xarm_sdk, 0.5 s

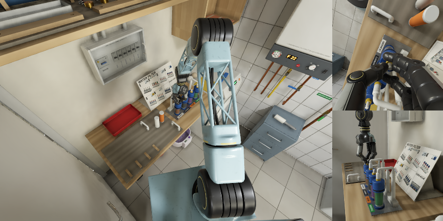R 770 -64 185, 0 0 -100, 53 85 0, 6, tips 0 -9 174, 30 -3 173, 0 20 179, -30 -4 173. Camera 14 189 1045, 61 -12 -78, -19 -98 0
arm.set_servo_cartesian([770.2, -63.9, 185.4, -179.9, 0.3, 148.3])
arm.set_gripper_position(31)
arm.move_thumb(0.0, -9.4, 174.1)
arm.move_index(30.3, -3.0, 173.0)
arm.move_middle(0.0, 19.6, 178.9)
arm.move_ring(-30.3, -4.3, 172.6)

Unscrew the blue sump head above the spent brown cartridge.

arm.set_servo_cartesian([777.8, -64.1, 186.0, -179.9, 0.0, 209.0])
arm.set_gripper_position(0)
arm.move_thumb(0.0, 7.8, 165.4)
arm.move_index(30.3, -2.7, 173.0)
arm.move_middle(0.0, -2.8, 170.4)
arm.move_ring(-30.3, -4.0, 172.6)
